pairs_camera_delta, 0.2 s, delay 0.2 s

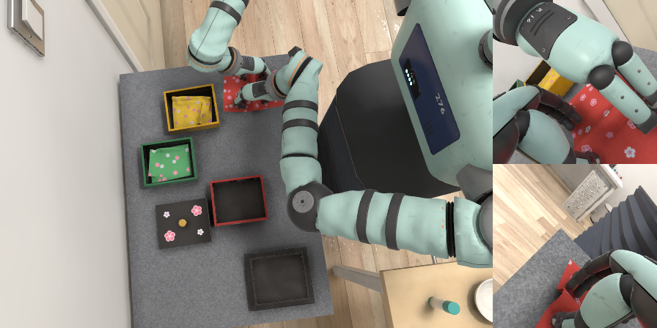R 16 -224 973, 3 21 98, 100 -7 -2, 29, tips 13 18 105, 18 60 105, 4 60 105. L 18 -158 955, 0 21 98, 100 -6 1, 38, tips 13 -14 105, 18 -65 105, 3 -65 105. Base. Camera 918, -2 -21 -98

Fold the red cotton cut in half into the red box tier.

R: position x=-1 y=+0 z=+1 grip=+1 thumb thumb_x=+0 thumb_y=+0 thumb_z=+0 index index_x=+0 index_y=+0 index_z=+0 middle middle_x=+0 middle_y=+0 middle_z=+0 | L: position x=+0 y=+0 z=+3 rotation rx=-0.1 ry=+0.0 rz=+0.1 grip=+2 thumb thumb_x=+0 thumb_y=+2 thumb_z=+0 index index_x=+0 index_y=-1 index_z=+0 middle middle_x=+0 middle_y=-1 middle_z=+0 | base forward=+0 left=+0 turn_left=+0.0
